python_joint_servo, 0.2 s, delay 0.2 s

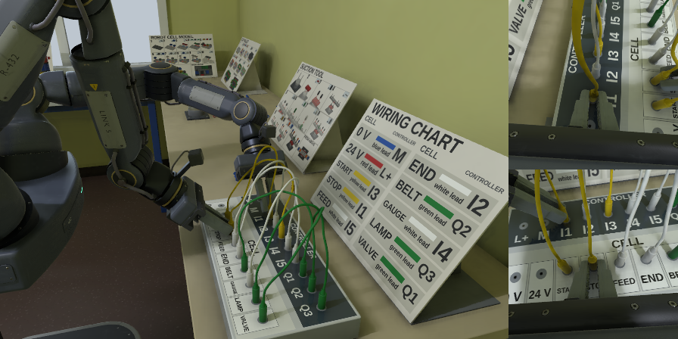R joints -11 45 -8 131 22 -45 -21, 484 -171 845, 74 -4 -68, -5 -100 0, 11. L joints 10 86 62 63 -57 51 -48, 592 -123 848, 3 -66 -75, -100 -5 0, 10. Torso joints 506. Base. Camera 387 -801 1267, 22 88 -42, 97 -25 0
right.servo_j([-0.189, 0.784, -0.143, 2.288, 0.387, -0.790, -0.371])
right.gripper.move(0.011)
left.servo_j([0.178, 1.508, 1.083, 1.093, -0.995, 0.895, -0.834])
left.gripper.move(0.010)
torso.move(0.506)
base.move(0.000, 0.000, 0.000)

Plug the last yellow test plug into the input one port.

right.servo_j([-0.198, 0.767, -0.148, 2.284, 0.403, -0.750, -0.385])
right.gripper.move(0.000)
left.servo_j([0.170, 1.504, 1.074, 1.088, -0.996, 0.904, -0.827])
left.gripper.move(0.000)
torso.move(0.504)
